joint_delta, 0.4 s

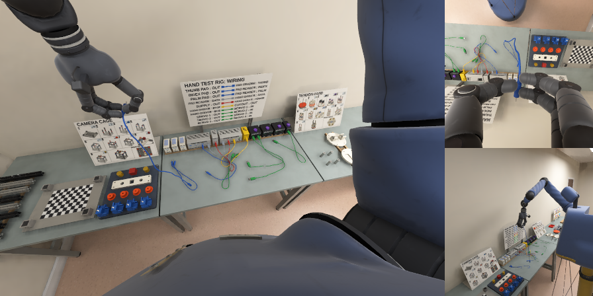R joints 134 3 -100 114 -67 30 115, 537 196 596, 14 0 -99, 1 100 0, 1, tips 0 -14 158, 15 9 160, -15 11 160. Torso joints 869. Base. Head -12 52. Camera 130 -18 877, 60 -13 -79, -21 -98 0

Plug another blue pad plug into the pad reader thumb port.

R500500500500500500500499t500507496i500495497m500492496 B500500500
